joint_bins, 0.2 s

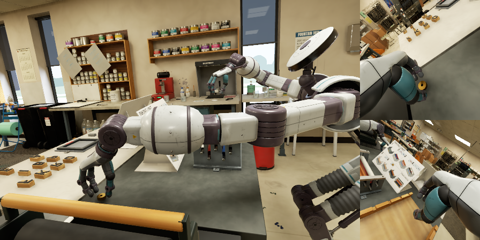R joints 144 67 -78 126 87 -64 33, 647 -167 258, 21 14 -97, 81 53 25, 36, tips 21 30 153, 30 86 154, 6 86 154. L joints 128 51 -88 37 100 -58 -20, 964 673 25, 0 0 -100, -100 5 0, 42, tips 21 -27 153, 34 -89 154, 9 -89 154. Torso joints 279. Base. Camera 495 1222 401, 28 -93 -22, -96 -27 -8

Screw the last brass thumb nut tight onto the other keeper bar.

128 128 128 128 128 128 128 77 128 128 128 128 128 128 128 128 128 125 128 129 127 128 130 127 70 128 126 128 128 131 128 128 131 128 128 128 128 128
